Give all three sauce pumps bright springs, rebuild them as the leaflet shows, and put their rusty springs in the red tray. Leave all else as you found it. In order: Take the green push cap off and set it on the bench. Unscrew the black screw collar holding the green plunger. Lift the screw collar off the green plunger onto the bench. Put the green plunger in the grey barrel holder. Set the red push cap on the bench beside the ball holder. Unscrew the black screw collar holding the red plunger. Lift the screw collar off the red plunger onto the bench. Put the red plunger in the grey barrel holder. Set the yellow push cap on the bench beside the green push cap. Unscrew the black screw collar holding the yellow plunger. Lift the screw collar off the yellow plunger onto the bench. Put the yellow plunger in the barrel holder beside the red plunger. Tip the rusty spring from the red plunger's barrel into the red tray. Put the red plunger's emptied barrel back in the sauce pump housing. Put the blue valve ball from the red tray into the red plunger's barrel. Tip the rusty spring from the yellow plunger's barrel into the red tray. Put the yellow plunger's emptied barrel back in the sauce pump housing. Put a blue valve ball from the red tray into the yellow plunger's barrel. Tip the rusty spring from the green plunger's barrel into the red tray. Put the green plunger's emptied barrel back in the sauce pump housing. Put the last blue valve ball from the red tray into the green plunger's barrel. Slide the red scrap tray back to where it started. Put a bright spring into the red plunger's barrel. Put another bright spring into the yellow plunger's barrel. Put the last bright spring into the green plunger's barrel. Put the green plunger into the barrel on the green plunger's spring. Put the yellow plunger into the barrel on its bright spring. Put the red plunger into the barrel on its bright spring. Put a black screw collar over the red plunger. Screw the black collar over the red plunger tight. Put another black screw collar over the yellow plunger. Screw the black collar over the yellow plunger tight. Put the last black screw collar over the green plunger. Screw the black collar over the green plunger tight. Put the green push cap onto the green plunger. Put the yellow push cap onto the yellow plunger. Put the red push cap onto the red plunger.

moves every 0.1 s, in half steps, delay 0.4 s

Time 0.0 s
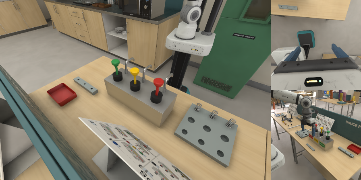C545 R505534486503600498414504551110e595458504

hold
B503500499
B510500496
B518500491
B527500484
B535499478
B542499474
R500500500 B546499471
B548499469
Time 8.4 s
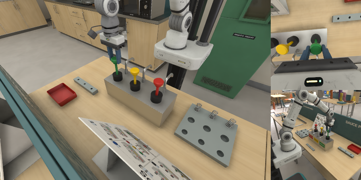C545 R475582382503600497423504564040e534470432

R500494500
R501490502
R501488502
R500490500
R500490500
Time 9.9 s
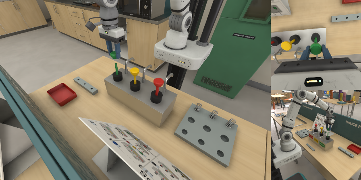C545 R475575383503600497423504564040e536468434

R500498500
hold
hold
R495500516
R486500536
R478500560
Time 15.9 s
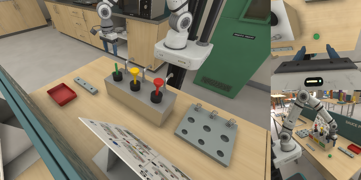C545 R460591428502600497424504565072e526469450

R519474435500508500500
R524484426500508500500
R528492417500510500500
R528498412500510500500
R527500411499510498500
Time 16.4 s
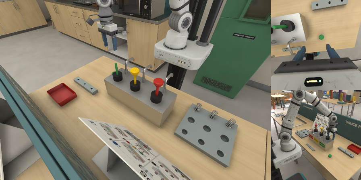C545 R465580415502600497428504569072e534466447

R525504414499510498500
R522512422500508500500
R516526443498506501500
R509540464
R504554485499502498500
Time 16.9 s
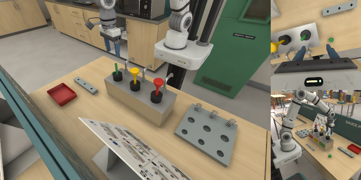C545 R472579392502600498435503576072e535468437

R502560495
R501558497
R501552502498500501500
R501544502
R501538502
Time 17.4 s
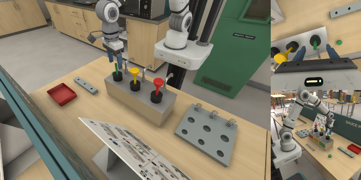C545 R474589383503600497437504578072e531472430

R502532499
R502526499
R500514500
R500504500
hold
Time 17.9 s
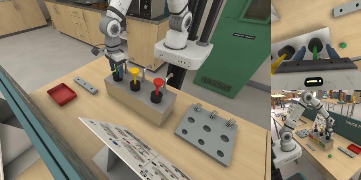C545 R474602383503600497438504578072e526477426

R501500502500500500460
R500500500500500500460
R500500500500500500460
R500498500500500500460
R501498502500500500460
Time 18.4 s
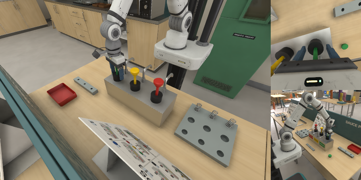C545 R475604383502600497438504578071e524478424

R499498503500500500490
R499498503500500500490
R499498503500500500490
hold
hold
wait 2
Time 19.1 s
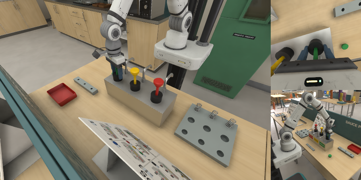C545 R475604383502600497438504578052e524478424

R501496502
R501492502
R501490502
R499486503
R499484503
R499480503
R498478501
R500476500
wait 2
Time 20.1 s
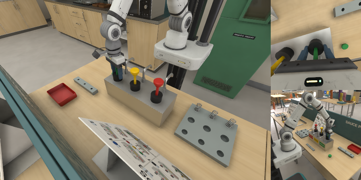C545 R475604383503600497438504578052e525478425

R500482500
R500490500
R500494500499496503500
R500498500499492503500
R500498500500484500500
R500498500500478500500
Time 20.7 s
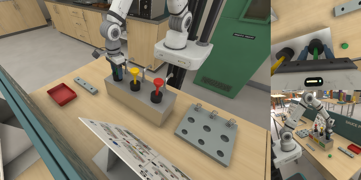C545 R475604383503600497438504579052e524478424

R500498500500474500500
R500498500500472500500
R500498500500472500500
R501498502500472500500
R501498502500472500500
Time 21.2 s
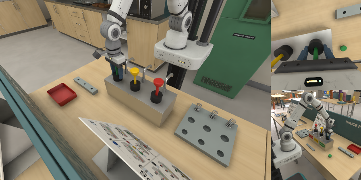C545 R475604382503600497430504571052e524478424

R501498502500472500500
R501498502500474500500
R501498502500476500500
R501498502500480500500
R501498502500486500500
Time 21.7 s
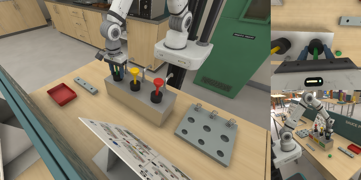C545 R475604382504600498414504550052e524478424

hold
hold
R500496500
R500494500
R501492502
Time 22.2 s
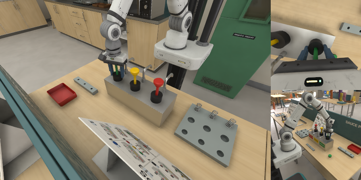C545 R475604382504600499407504536052e524478424

R501490502
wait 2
R501490502500494500500
R501490502500488500500
R501490502500482500500
R501490502500478500500
R501490502500476500500
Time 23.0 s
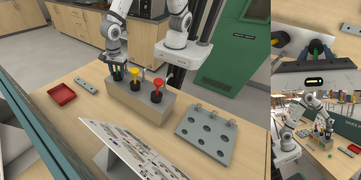C545 R475604382504600499406504535052e525478425

R501490502500478500500
R501490502500484500500
R501490502500488500500
hold
hold
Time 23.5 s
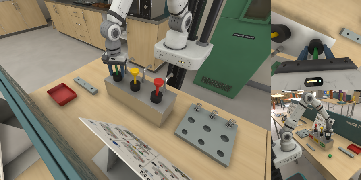C545 R475604382504600499402504518052e525478424

R501490502500494500500
R501490502500488500500
R501490502500482500500
R501490502500478500500
R501490502500478500500
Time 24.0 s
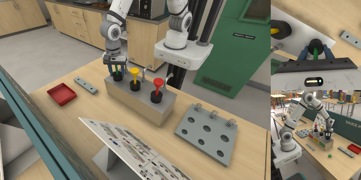C545 R475604382504600500401504509052e525478424

R501490502500478500500
R500490500500482500500
R500490500500488500500
hold
hold
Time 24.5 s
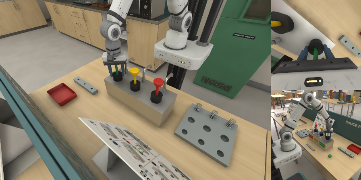C545 R475604382504600500400504493052e525478424

R501490502498494501500
R501490502498488501500
R501490502500482500500
R501490502500478500500
R501490502500476500500
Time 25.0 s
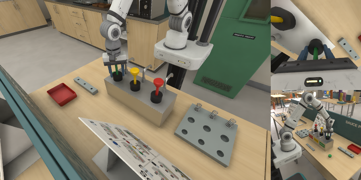C545 R475604382504600501401504485052e525478424

R501490502500478500500
R501490502500484500500
R501490502500488500500
hold
hold
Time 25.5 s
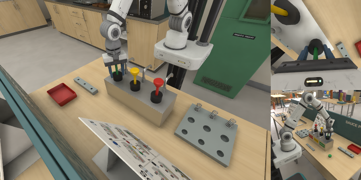C545 R475604382504600501406504465052e525478425

R501490502500494500500
R501490502500488500500
R501492502500482500500
R501492502500478500500
R501492502500476500500
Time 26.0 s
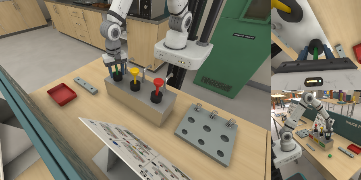C545 R475604382504600501409504459052e525478425

R501492502500478500500
R501492502500484500500
R501492502500488500500
hold
hold
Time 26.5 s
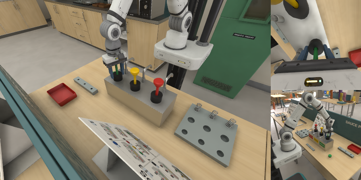C545 R475604382504600502419504442052e524478424

R501492502500494500500
R501492502500488500500
R501492502500482500500
R501492502500478500500
R501492502500478500500
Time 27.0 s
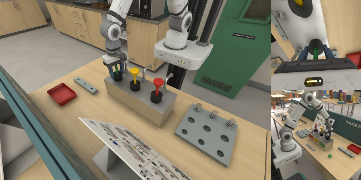C545 R475604382504600502423504436052e525478425

R501490502500478500500
R501490502500482500500
R501492502500488500500
hold
hold
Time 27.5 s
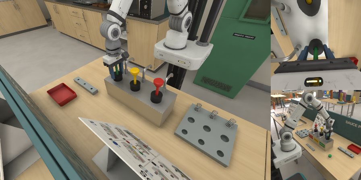C545 R475604382503600503435504424052e525478424

R503490501500494500500
R503490501500488500500
R503492501500482500500
R503492501500478500500
R502492499500476500500
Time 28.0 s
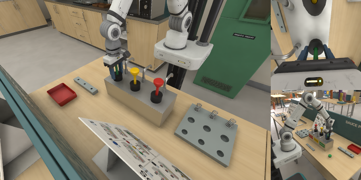C545 R475604382503600503441504419052e525478424

R500492500500478500500
R500492500500482500500
R500490500500488500500
hold
hold
